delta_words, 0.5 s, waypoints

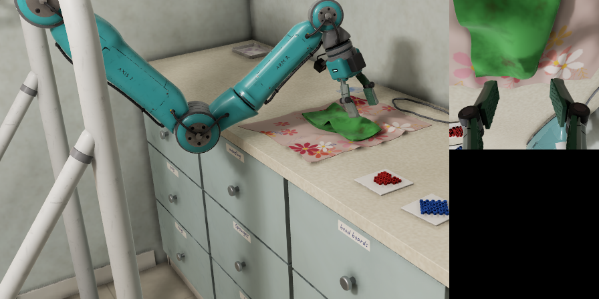R 284 529 1399, 34 93 -16, 78 -18 60, 57. Camera 600, -3 40 92, 100 9 0

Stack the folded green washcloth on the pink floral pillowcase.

R left 20 up 28 away 19 tipaway 5 ccw 15 tipright 5
